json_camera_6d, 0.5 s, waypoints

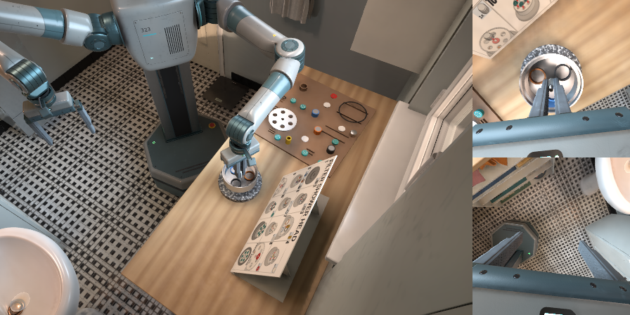R -558 -76 1058, 1 54 84, -94 30 -18, 128. L 14 57 1168, 1 54 84, -84 46 -29, 11. Base. Camera 1088, -1 -55 -84
{"right": {"position": [-0.558, -0.076, 1.058], "rotation": [0.347, 0.784, -0.514, -0.938, 0.298, -0.179], "gripper": 0.128}, "left": {"position": [0.014, 0.057, 1.168], "rotation": [0.541, 0.703, -0.461, -0.841, 0.457, -0.290], "gripper": 0.011}, "base": [0.000, 0.000, 0.000]}

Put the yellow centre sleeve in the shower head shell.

{"right": {"position": [-0.558, -0.076, 1.058], "rotation": [0.347, 0.784, -0.515, -0.938, 0.297, -0.180], "gripper": 0.128}, "left": {"position": [0.014, 0.048, 1.155], "rotation": [0.542, 0.703, -0.461, -0.841, 0.458, -0.289], "gripper": 0.026}, "base": [0.000, 0.000, -0.001]}
